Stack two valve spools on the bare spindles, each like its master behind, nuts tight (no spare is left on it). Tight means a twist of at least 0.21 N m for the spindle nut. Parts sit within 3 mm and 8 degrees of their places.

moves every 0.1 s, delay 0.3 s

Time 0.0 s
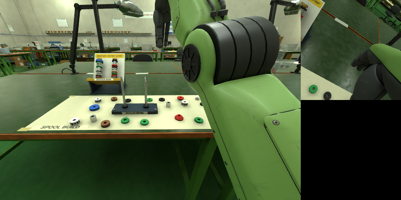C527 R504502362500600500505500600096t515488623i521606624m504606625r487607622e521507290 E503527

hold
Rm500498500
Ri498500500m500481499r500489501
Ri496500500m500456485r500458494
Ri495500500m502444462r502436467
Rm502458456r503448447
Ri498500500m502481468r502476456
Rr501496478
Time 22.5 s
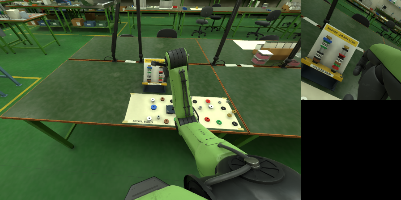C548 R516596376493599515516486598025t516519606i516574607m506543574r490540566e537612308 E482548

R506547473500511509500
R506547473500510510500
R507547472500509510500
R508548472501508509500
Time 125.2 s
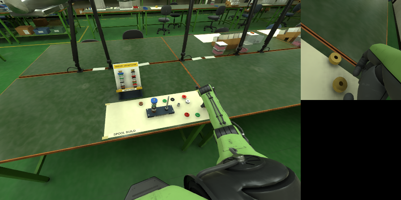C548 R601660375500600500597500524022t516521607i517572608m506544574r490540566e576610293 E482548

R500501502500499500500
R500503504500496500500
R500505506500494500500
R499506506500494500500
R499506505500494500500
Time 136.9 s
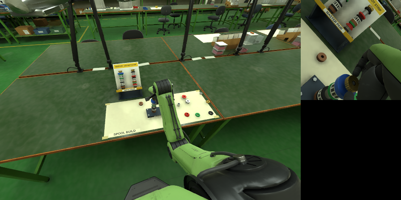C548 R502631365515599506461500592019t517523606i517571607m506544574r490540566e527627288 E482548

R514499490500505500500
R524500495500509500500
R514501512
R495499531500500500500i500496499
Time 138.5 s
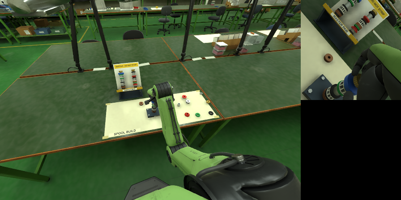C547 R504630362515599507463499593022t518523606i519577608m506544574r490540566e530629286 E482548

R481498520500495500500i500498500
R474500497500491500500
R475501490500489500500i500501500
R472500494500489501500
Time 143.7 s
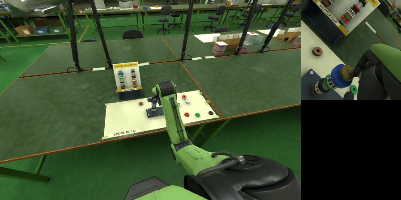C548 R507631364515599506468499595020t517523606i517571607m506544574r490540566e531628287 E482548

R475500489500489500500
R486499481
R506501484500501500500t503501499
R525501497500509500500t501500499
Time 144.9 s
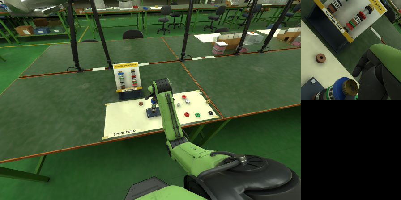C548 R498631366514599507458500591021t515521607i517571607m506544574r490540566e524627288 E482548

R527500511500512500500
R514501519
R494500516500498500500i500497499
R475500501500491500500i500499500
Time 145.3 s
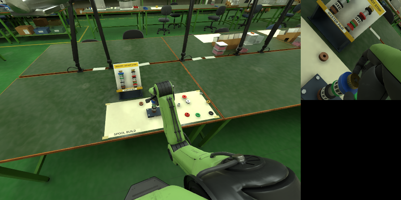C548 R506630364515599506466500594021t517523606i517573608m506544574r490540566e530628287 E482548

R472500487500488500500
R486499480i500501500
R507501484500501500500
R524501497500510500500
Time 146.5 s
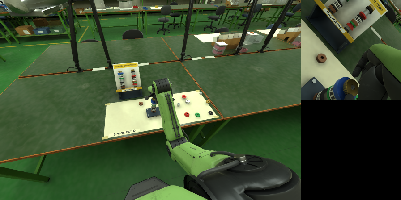C548 R499631366514599506459500591022t515521607i517570607m506544574r490540566e526626289 E482548

R525501508499511500500
R507501509500503500500
R491500505501494499500i500494499
R490499502502489495500
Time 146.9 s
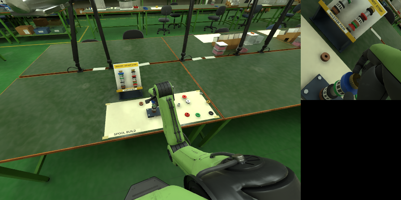C548 R505631363514599505465500594022t517522606i517575609m506544574r490540566e530628286 E482548

R496498502504487492500
R499499502505487492500i500500499
R500500500505487492500i500501500
R499500499505488492500
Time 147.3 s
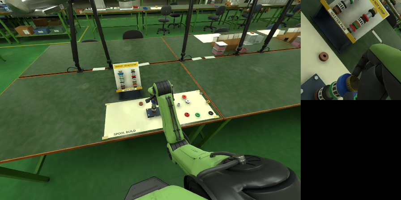C548 R502631365520597511452500588020t517522606i517570608m506544574r490540566e527628287 E482548

R498499500506488492500
R499500500506489493500
R500500500506490493500
R500500499507490493500
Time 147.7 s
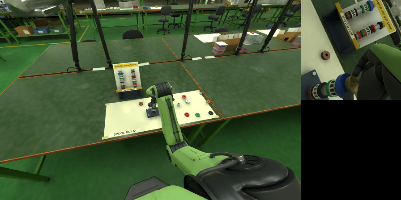C548 R502630366528593523436500577020t517523606i517571608m506544574r490540566e526629285 E482548

R500500499507490493500
R500501500507491494500
R499501500507492494500t500505500i500495500
R499500500508492494500
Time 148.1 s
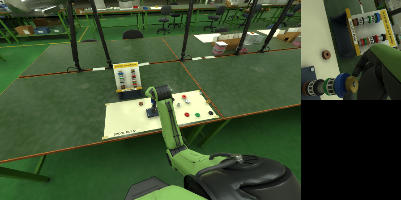C548 R502630366533587537425500566020t517522606i517571608m506544574r490540566e526631281 E482548

R500499499507494495500i501495500
Rt500498500i501495500
R500500500500500500500t500500499i501497499
Rt501510496i502489494m500500498r500500498
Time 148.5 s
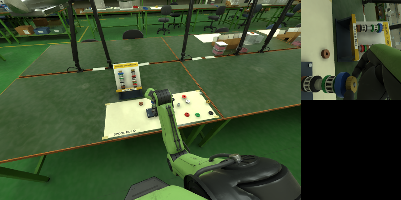C548 R502630366535580549418500558015t517526606i517567608m506544574r490540566e527632277 E482548

R500500500498502501500t501519492i503482489m500500497r500500497
R500500500495505504500t502522490i504479487m500500497
R500500500493507505500t502520491i504480488m500500497r500500497
R500499500493508506500t502518492i504481490m500500497r500500497
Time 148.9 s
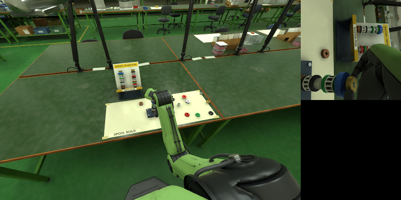C548 R502630366535579550418500557013t517527606i518565607m506544573r490540565e527633276 E482548

R500499500493509506500t502513494i502485493m500500497
R500500500493509506500t502510495i501488495m500500497r500500497
R501500500493510507500t503513494i502486494m500500497
R501500500493511507500t503515493i503484493m500500497r500501497
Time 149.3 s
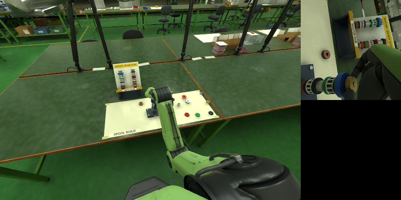C548 R502630366532587536426500567012t515527607i518565607m506544568r490540561e526631281 E482548

R501500500495510506500t504518491i504482491m500500497
Rt505520489i504480489r500501498
R501500499499502501500t505523487i502478487m500501498r500501498
Rr500501499
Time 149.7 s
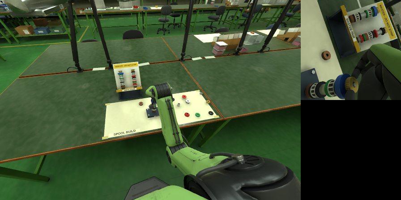C548 R502630366528593524435500576012t515527607i518565608m506544565r490541558e526629284 E482548

Rt507522488i501478486r500502499
R501498501500502501500
R501498502498506504500
R502498502496511507500
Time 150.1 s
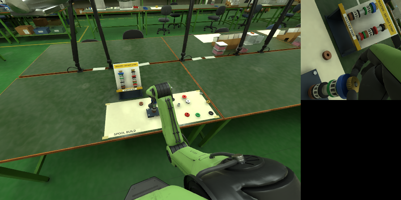C548 R502631365528594521438500578011t513529606i520564608m506545563r490542556e527629285 E482548

R503498501496514508500
R503498501497514509500t509522487
R503498501497514509500
R503498500497514509500
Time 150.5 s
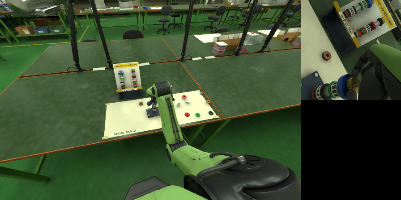C548 R502631365522597512448501586010t514529607i519564608m506545563r490544556e527628286 E482548

R502498500497515509500
R504498500497515509500t503520489i504479488
R505498500498515509500t499518490i504479487
R506497499499513508500
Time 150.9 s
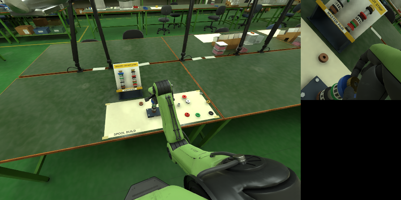C548 R502631364512599504464500593009t520531605i519563607m506545563r490544556e527628287 E482548

R506497499500508505500
hold
hold
hold
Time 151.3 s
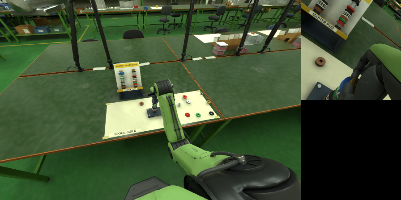C548 R502631364501600500483500598002t525536604i518561607m506545563r490544556e529627287 E482548

R507496497t495512493i503484490r500499501
Rt496503497i501493495m500499504r500498504
Rt493491502i499506500m500499508r500497507
R505497496501500501500t494492503i499504501m500501508r500500507
R499498489501495499500t490487502i498509500m500500506r500499506
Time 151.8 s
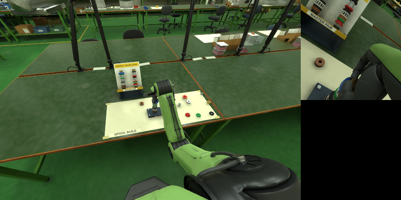C548 R502631365501600500484500599000t527538604i519560607m506545563r490543556e531627287 E482548

R493500485501490498500t490490500i498506500m500499505r500499504
R504501492501496496500t494493499i498503498
R518501504501502495500t498499499i500497498
R514500515501500495500i501494498
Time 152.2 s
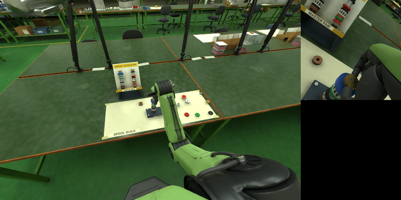C548 R501631363502600501479500598019t520526607i517574609m506545572r490541564e527628286 E482548

R500500521501494496500i500495499
R487500513501490496500t501501500i500497500
R481500500501488497500i500499501
R482499494502488498500
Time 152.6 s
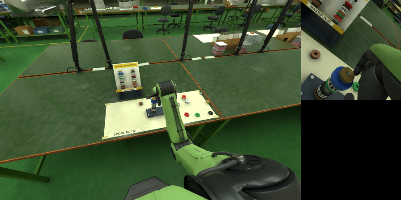C548 R505631366509600502477500597021t516522606i517573607m506543574r490540566e529626290 E482548

R483498493502489498500
R492499488t503504499
R505500482500500500500
R522500490500507500500t500501500
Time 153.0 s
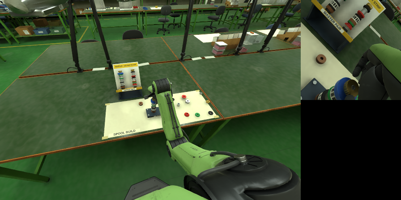C548 R500631367512599505462500593022t515520607i517571608m506543574r490540566e525627289 E482548

R530499505500512500500t500499500
R519501517499509500500
R500501520499502500500i500494498
R480499508500493500500i500498499
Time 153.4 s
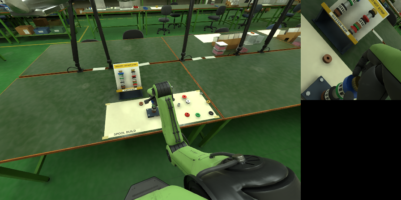C548 R502631362513599507461499592021t517524606i517576609m506543574r490540566e527629286 E482548

R470499493501488500500
R482499482501491500500t501502500i500501501
R501500481500498500500
R520501493500507500500i500501500
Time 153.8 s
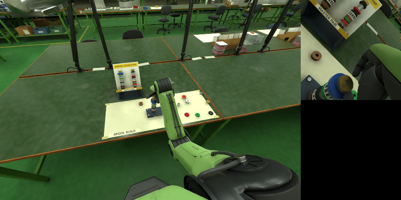C548 R501631367514599505462501592021t515520607i517570607m506543574r490540566e525627288 E482548

R529501508500513500500
R518501518
R500500519500502500500i500495499
R480499507500493500500i500499500
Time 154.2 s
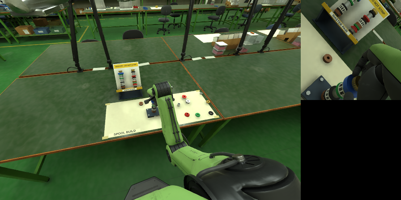C548 R503631363514599506463499593022t517523607i517576609m506543574r490540566e530628286 E482548

R469500494500488500500
R478500492500491500500
R491499499t502503498
R499501501
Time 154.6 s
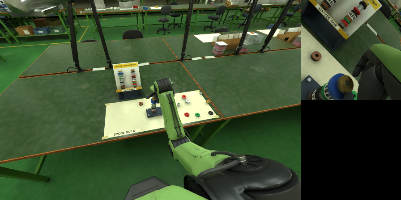C548 R501631367514599505461501592022t514520608i517571607m506543574r490540566e524627288 E482548

hold
hold
Rt500500501
R504500499501501500500
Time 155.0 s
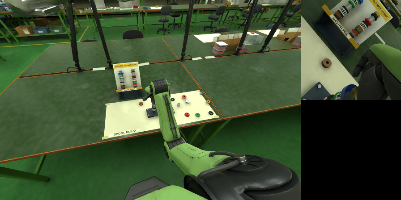C548 R497631366513599506456500590019t517523606i517571607m506543574r490540566e523627288 E482548

R512500497501504500500
R514499496501501497500
R508498498502494494500
R502499500504489492500
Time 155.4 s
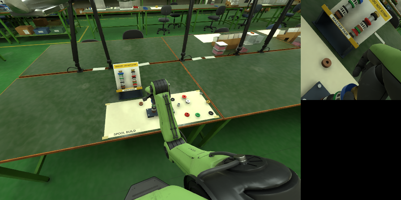C548 R498631366513599507458499591019t517523607i517571607m506543574r490540566e525627287 E482548

R500500500505487491500
R500500499505487492500
R500499499506488492500
R499500500506488492500
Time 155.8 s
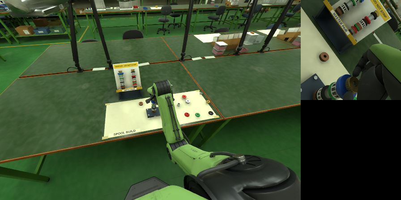C548 R502631365521597513449500586019t517523607i517571607m506543574r490540566e526628286 E482548

R499500500506489493500
R500500500506490493500
R500500500507490493500
R500500500507490494500
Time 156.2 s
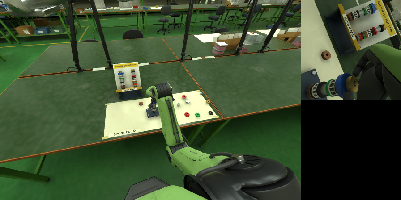C548 R502631365528593524435500576019t517523607i517571607m506543574r490540566e526629284 E482548

R499500500507491494500
R499500499508492494500t500505499i500495500
R500500499508492494500
R500500499506494496500t500504500i501495500
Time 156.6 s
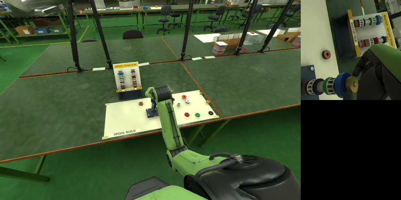C548 R502630366533586538424500566019t517523607i517571607m506543574r490540566e526631280 E482548

R499500500t500499500i501495500
R499500501500500500500t500501499i501497499m500500499
Rt500508497i501491496m500500497r500501498
R501500500497503502500t501516494i502487493r500500497
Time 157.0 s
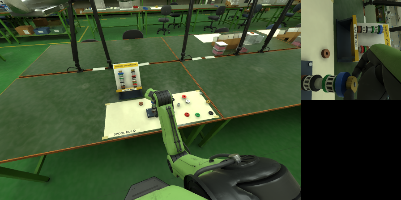C548 R502630366535579551418500557014t517527606i517567608m506543574r490540566e527633276 E482548

R501500500494506504500t501517493i502486492m500500497
R500499501493507505500t502517492i503484491m500500497r500500497
R500499500493508506500i503485492m500500497r500500497
R500499500493509507500t502513494i502489494m500500497
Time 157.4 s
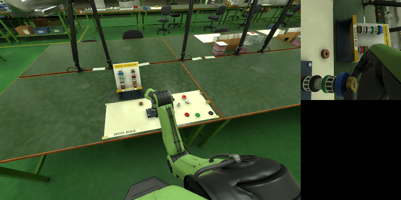C548 R502630366534581548419500559012t517527606i518565607m506543572r490540564e527632278 E482548

R501499500493510507500t503515492i503486493m500500497r500501497
R501500500493510507500t503517491i503484492m500500497
R501500501493511507500t504520489i504482490m500500497r500501497
R501500500493511507500t505522488i504480489m500500497
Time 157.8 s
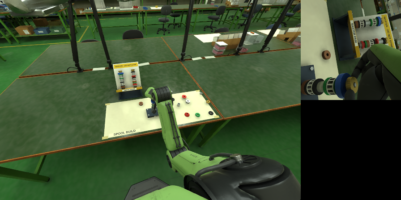C548 R502630366532588535427499568012t516527607i518565607m507543568r490540560e526630282 E482548

R501500500494512507500t506522487m500501498r500501498
R502500500494513508500m500501498
R502500500495513508500m500501499r500501499
R502501500495513508500
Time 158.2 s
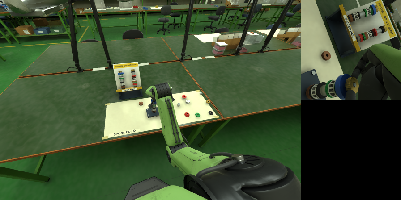C548 R502631365527594522437500578012t514527607i517565607m507543565r490541557e526629285 E482548

R503501500495514508500
R503501500496515509500
R503501500497515509500
R504501500497515509500
